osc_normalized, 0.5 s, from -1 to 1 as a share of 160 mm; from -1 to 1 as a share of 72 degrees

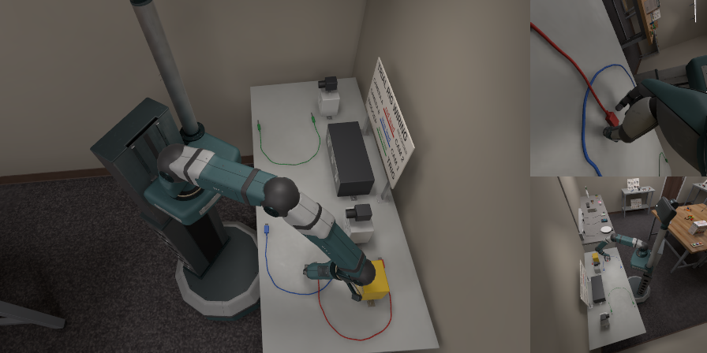R 519 49 875, -22 34 -91, -83 -55 0, 24, tips 15 20 125, 15 74 126, 6 43 74. Base. Camera 615 -296 2024, -34 43 -84, 84 54 -6

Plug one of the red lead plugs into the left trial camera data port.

[0.001, 0.001, 0.008, 0.000, 0.000, 0.000, 0.77, 0.003, 0.057, -0.002, 0.001, -0.066, 0.000, 0.000, 0.000, 0.000, 0.000, 0.000, 0.000]
